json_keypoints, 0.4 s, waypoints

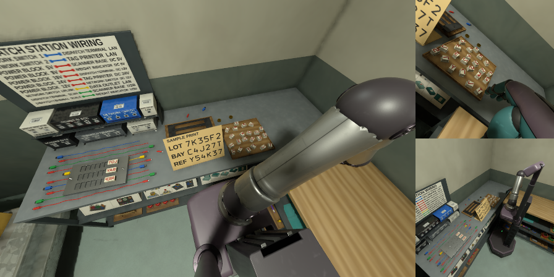R 169 -401 194, 0 0 -100, 100 0 0, 96, tips 15 -12 123, 21 106 124, 4 106 125, -13 107 122, -28 104 102. Base. Camera 8 129 823, 54 -18 -82, -32 -95 0
{"arm": {"points": [169.3, -401.4, 313.9, 111.3, -401.2, 193.9, 227.3, -401.2, 193.9], "thumb": [15.0, -11.9, 123.1], "index": [21.1, 105.6, 124.2], "middle": [3.9, 106.2, 125.3], "ring": [-12.5, 106.7, 121.6], "little": [-28.1, 104.3, 102.2]}, "base": [0.0, 0.0, 0.000]}

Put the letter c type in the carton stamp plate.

{"arm": {"points": [170.0, -401.3, 271.7, 112.0, -401.2, 151.7, 228.0, -401.2, 151.7]}, "base": [0.4, -0.5, 0.000]}
